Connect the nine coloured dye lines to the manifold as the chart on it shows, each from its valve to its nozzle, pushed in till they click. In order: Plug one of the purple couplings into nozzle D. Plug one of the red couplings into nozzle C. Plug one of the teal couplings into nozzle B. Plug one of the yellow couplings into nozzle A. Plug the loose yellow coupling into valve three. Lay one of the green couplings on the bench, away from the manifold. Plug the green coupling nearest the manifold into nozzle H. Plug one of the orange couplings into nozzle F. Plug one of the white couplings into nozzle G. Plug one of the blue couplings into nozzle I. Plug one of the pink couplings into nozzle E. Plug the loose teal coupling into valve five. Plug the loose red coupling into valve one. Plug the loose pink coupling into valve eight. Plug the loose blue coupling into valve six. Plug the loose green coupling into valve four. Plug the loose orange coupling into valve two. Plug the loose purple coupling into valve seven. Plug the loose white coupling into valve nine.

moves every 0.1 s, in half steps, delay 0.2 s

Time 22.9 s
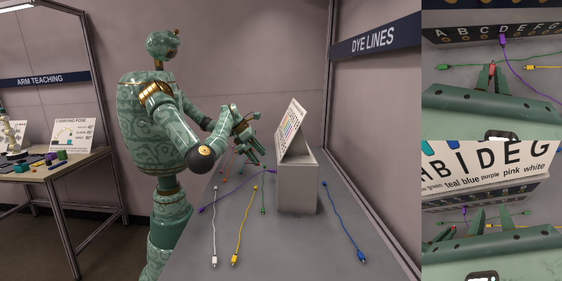C516 R550582469561578489482500402030e487562413 L552612515553579469450500413013e487574595

L538512493501464498500
L542516491501472498500
L536516492500482500500
L521508496500492500500
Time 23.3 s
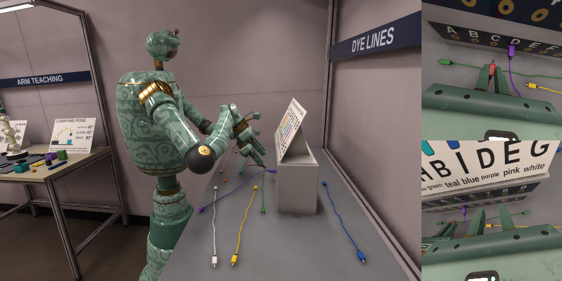C516 R550582469561578489482500402030e487562413 L559614514559579484474500404013e487576584

L507502500
hold
hold
hold
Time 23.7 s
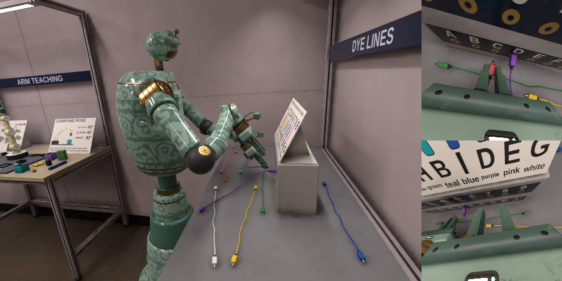C516 R550582469561578489482500402030e487562413 L562616513560579486477500403013e488575581

L504500498
L507500498
L510498497
L511498496
L511500496
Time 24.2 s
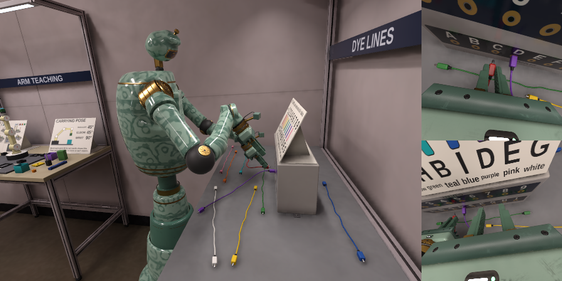C516 R550582469561578489482500402030e487562413 L563616513560579486477500403013e489574580

L508500496
L510500497
L511498498
L511498498e511488498
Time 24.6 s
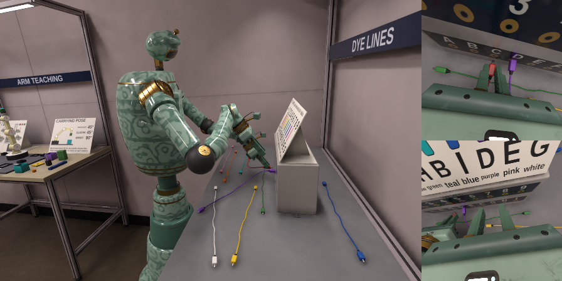C516 R550582469561578489482500402030e487562413 L565616512560579486477500403013e490573579

L510500497
L510500497
L510498497
L512498497
